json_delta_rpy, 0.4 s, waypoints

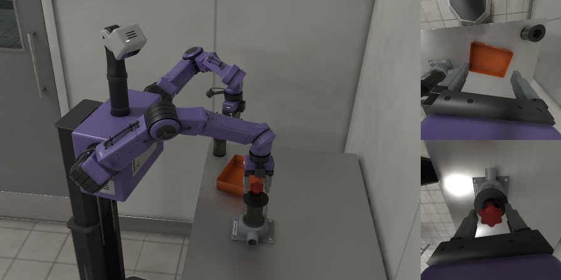R 526 28 194, -1 0 -100, 94 35 0, 62. L 357 292 251, 0 0 -100, 6 100 0, 94. Base. Camera 776 -1259 1238, -26 80 -55, 95 32 2

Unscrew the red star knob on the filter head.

{"right": {"position": {"x": 0.6, "y": 0.0, "z": 0.4}, "rotation": {"roll": -0.3, "pitch": -0.4, "yaw": -6.8}}, "left": {"position": {"x": 0.1, "y": -0.2, "z": 0.3}}}
